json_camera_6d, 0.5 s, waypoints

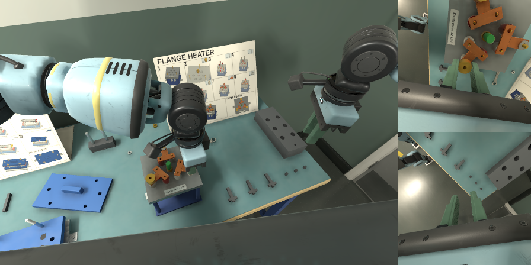R 278 4 467, 1 64 77, 17 -76 63, 23. L -24 88 504, -1 64 77, -30 -74 61, 23. Base. Head -7 50. Camera 614, 0 -64 -77
{"right": {"position": [0.278, 0.004, 0.467], "rotation": [-0.986, -0.125, 0.113, 0.168, -0.762, 0.626], "gripper": 0.023}, "left": {"position": [-0.024, 0.088, 0.504], "rotation": [-0.953, 0.229, -0.201, -0.304, -0.735, 0.606], "gripper": 0.023}, "base": [0.000, 0.000, 0.000], "head": [-0.121, 0.878]}

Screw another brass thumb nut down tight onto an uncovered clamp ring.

{"right": {"position": [0.278, 0.004, 0.467], "rotation": [-0.986, -0.125, 0.113, 0.168, -0.762, 0.626], "gripper": 0.023}, "left": {"position": [-0.024, 0.089, 0.504], "rotation": [-0.953, 0.227, -0.200, -0.302, -0.736, 0.606], "gripper": 0.038}, "base": [0.000, 0.000, 0.000], "head": [-0.122, 0.878]}
